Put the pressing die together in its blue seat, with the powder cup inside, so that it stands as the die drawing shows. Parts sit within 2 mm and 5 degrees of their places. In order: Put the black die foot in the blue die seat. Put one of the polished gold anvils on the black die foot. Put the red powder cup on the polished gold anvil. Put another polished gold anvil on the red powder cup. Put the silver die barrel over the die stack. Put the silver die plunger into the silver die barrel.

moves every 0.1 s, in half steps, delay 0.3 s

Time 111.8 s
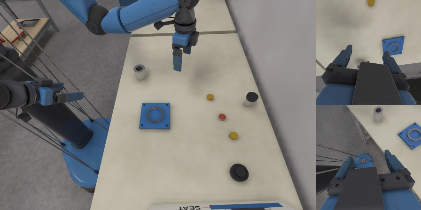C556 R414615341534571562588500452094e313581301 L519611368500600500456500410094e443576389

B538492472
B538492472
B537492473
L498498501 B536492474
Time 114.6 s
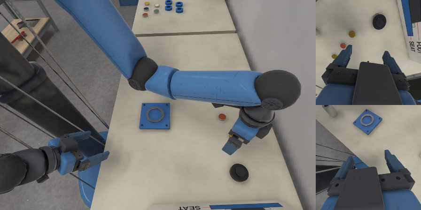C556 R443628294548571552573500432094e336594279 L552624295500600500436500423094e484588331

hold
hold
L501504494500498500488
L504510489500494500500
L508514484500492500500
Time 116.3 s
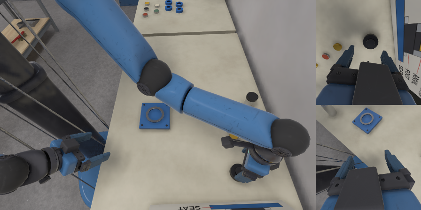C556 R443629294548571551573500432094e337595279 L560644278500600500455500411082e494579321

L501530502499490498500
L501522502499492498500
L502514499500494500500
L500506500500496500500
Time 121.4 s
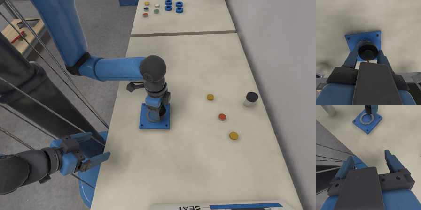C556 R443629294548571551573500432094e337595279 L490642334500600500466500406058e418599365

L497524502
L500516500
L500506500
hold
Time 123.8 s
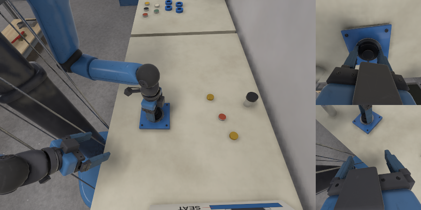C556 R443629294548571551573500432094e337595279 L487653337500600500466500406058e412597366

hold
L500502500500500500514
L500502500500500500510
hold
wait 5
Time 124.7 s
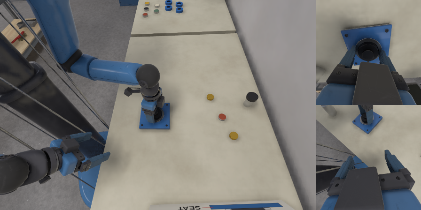C556 R443629294548571551573500432094e337595279 L487653337500600500466500406067e412597366

hold
L500490500
L501482502
L501472502
L503466500
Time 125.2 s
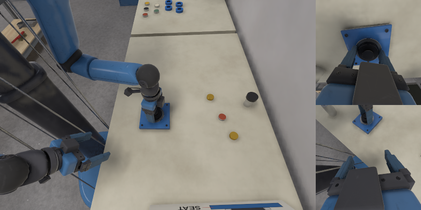C556 R443629294548571551573500432094e337595279 L487652337500600500466500406068e412597366

L510462500
L522460503
L545470514
L565484524
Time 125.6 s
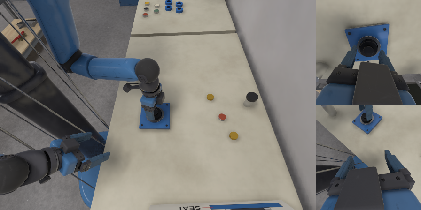C556 R443629294548571551573500432094e337595279 L488645337500600500466500406068e414598365

L578496527
L582502526500500500489
L582506526
L582506526
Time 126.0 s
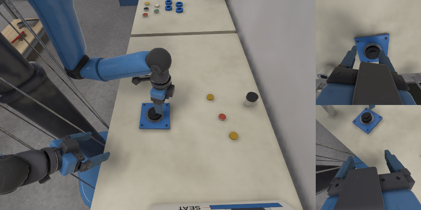C556 R443629294548571551573500432094e337595279 L501641341500600500466500406068e425602358

L584506529
L586504531
L584500532
L583498530
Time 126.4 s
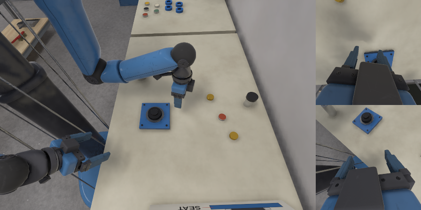C556 R443629294548571551573500432094e337595279 L519643347500600500466500406057e442603354

L581498532
L578500531
L570510527
L558524521
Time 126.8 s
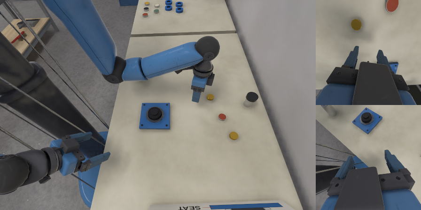C556 R443629294548571551573500432094e337595279 L538643354500600500466500406057e460602354

L537538512
L516546505
L504546502
L500538500
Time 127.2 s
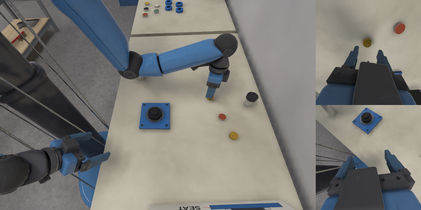C556 R443629294548571551573500432094e337595279 L550648359500600500466500406057e471599356

L499528498
L500520500
L500510500
hold
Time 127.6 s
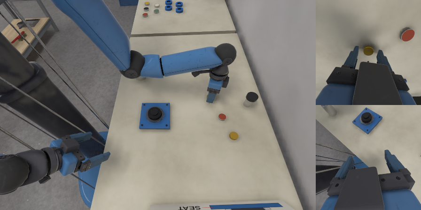C556 R443629294548571551573500432094e337595279 L551656359500600500466500406057e471599356

hold
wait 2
L500500500500500500494
hold
hold
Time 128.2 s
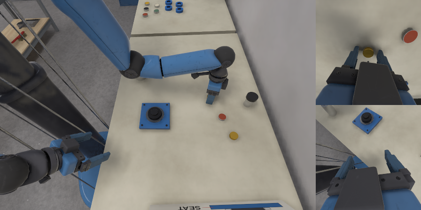C556 R443629294548571551573500432094e337595279 L551658359500600500466500406057e471599356

hold
L500500500500500500494
hold
L500498500500500500494
hold
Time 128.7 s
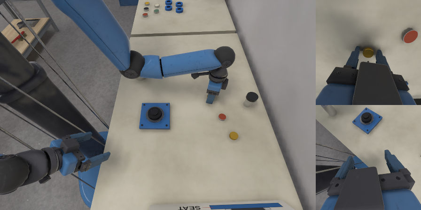C556 R443629294548571551573500432094e337595279 L551658359500600500466500406045e471599356

L500500500500500500494
hold
L498500501500500500494
hold
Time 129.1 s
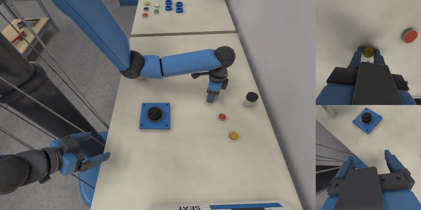C556 R443629294548571551573500432094e337595279 L551658359500600500466500406033e471599356

hold
hold
L500498500500500500494
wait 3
L500492500
L500484500
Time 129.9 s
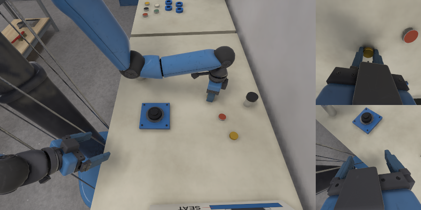C556 R443629294548571551573500432094e337595279 L551658359500600500466500406031e471599356

L500476500
L499468498
L499460498
L496456498
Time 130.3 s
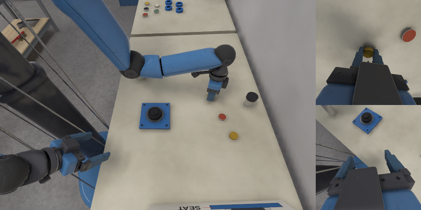C556 R443629294548571551573500432094e337595279 L551655359500600500466500406031e471599356

L482456496
L463462490
L445474484
L435488476
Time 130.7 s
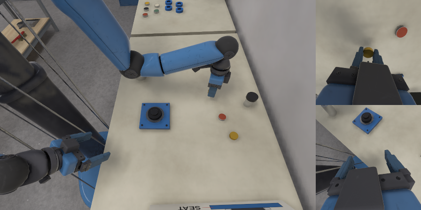C556 R443629294548571551573500432094e337595279 L549646359500600500466500406031e470599355

L428494474
L425496474
L427496472
L428498474
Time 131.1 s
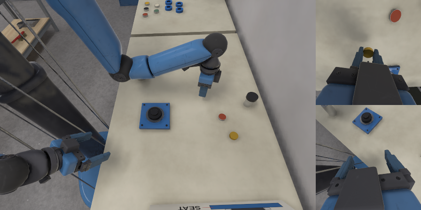C556 R443629294548571551573500432094e337595279 L536642354501600500466500406031e458602354

L425498474
L424496472
L424496472
L425496474
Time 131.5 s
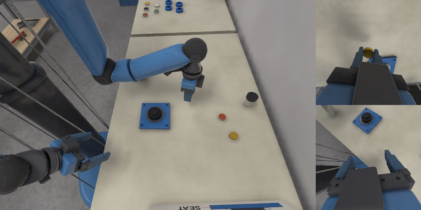C556 R443629294548571551573500432094e337595279 L519641348501600500466500406031e442603354

L427498472
L430500473
L435498476
L441498482
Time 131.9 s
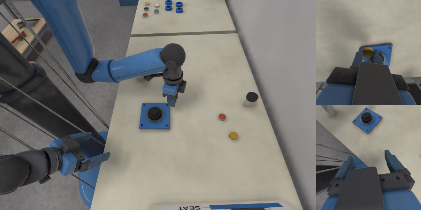C556 R443629294548571551573500432094e337595279 L503641342501600500466501406031e427602357

L452506486
L463516488
L478520491
L492522496
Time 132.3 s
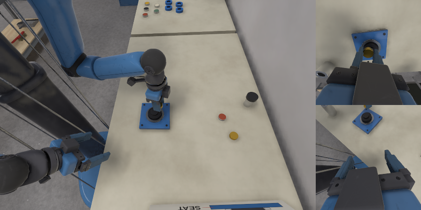C556 R443629294548571551573500432094e337595279 L490641338501600500466500406031e416599363

L499518498
L500512500
L500506500
hold
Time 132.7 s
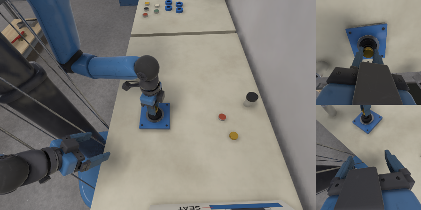C556 R443629294548571551573500432094e337595279 L487646337500600500466500406031e413598366

hold
hold
L498500501
L498504501
L501506502
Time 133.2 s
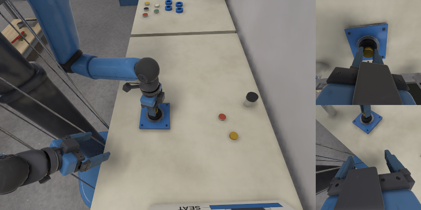C556 R443629294548571551573500432094e337595279 L487646337500600500466500406031e413598366

L501504502
hold
L498500501
hold
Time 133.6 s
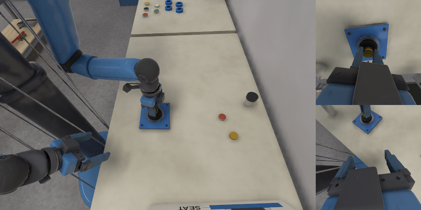C556 R443629294548571551573500432094e337595279 L487647337500600500466500406031e413598366

L500500500
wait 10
L502498499
hold
hold
hold
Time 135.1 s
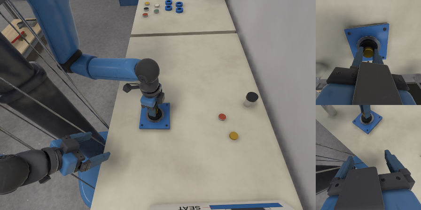C556 R443629294548571551573500432094e337595279 L487648337500600500466500406031e413598366

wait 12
L501500502
hold
L500500500
hold
hold
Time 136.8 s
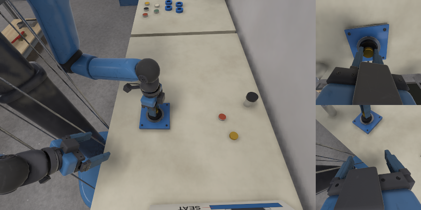C556 R443629294548571551573500432094e337595279 L487648337500600500466500406031e413598365

hold
L500500500500500500521
hold
hold
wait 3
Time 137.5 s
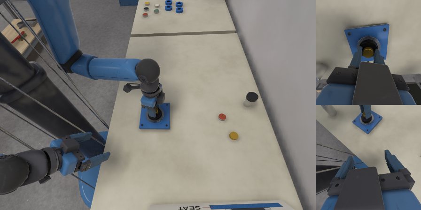C556 R443629294548571551573500432094e337595279 L487648337500600500466500406052e413598365

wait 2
L500492500
L500484500
L500474500
L502466499
L519470498
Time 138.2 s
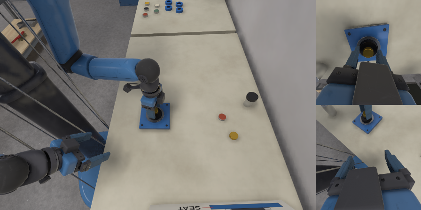C556 R443629294548571551573500432094e337595279 L487647337500600500466500406052e413598365

L539478496
L559490496
L573500498
L583504498
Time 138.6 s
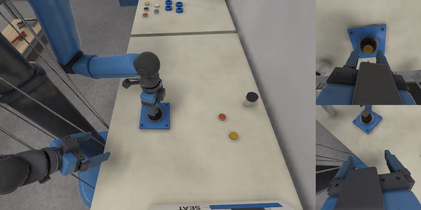C556 R443629294548571551573499432094e337595279 L490640337501600500466500406052e418600363

L589504496
L588506494
L586506495
L587506492
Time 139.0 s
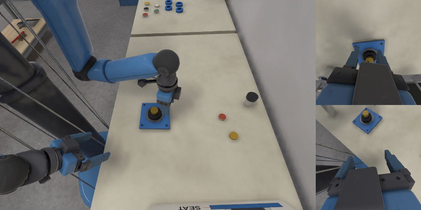C556 R443629294548571551573500432094e337595279 L507640336500600500466500406052e435603356

L588506491
L589502496
L590500500
L588502497
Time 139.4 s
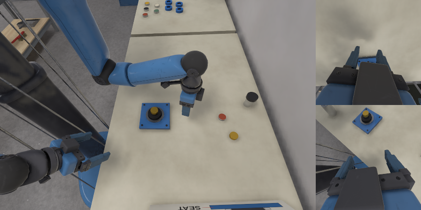C556 R443629294548571551573500432094e337595279 L526642334500600500466500406052e453603352

L584506492
L574516492
L565526496
L543538498
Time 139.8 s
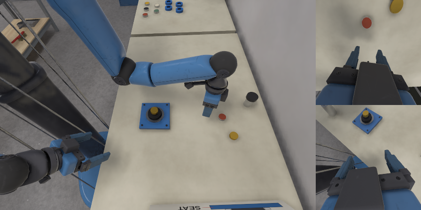C556 R443629294548571551573500432094e337595279 L545643333500600500466500406052e471598349

L522548499
L507546500
L503536500
L502526499
